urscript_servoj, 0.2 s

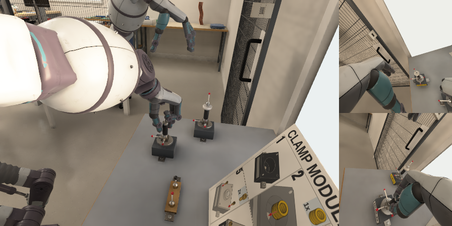R joints -18 129 51 121 74 -45 55, 713 -157 112, 0 0 -100, 93 38 0, 10, tips 23 37 153, 24 78 155, 9 56 88. L joints 120 21 -48 101 52 -115 56, 774 14 335, 0 0 -100, -100 0 0, 119, tips 21 14 152, 30 -130 154, 6 -130 154. Torso joints 287. Base. Camera 582 -694 496, 22 83 -52, 97 -24 3
servoj([-0.3081, 2.2533, 0.8842, 2.1083, 1.2849, -0.7839, 0.9569]) # right
rq_move(235) # right
set_thumb([0.023, 0.037, 0.153]) # right
set_index([0.024, 0.078, 0.155]) # right
set_middle([0.009, 0.056, 0.088]) # right
servoj([2.0965, 0.3678, -0.8434, 1.7541, 0.8989, -2.0015, 0.9726]) # left
rq_move(0) # left
set_thumb([0.021, 0.014, 0.152]) # left
set_index([0.030, -0.130, 0.154]) # left
set_middle([0.006, -0.130, 0.154]) # left
set_torso([0.287])
set_base([0.000, 0.000, 0.0000])

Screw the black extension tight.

servoj([-0.3079, 2.2539, 0.8841, 2.1077, 1.2859, -0.7844, 0.9563]) # right
rq_move(237) # right
set_thumb([0.011, 0.039, 0.153]) # right
set_index([0.035, 0.076, 0.155]) # right
set_base([0.000, 0.000, 0.0001])
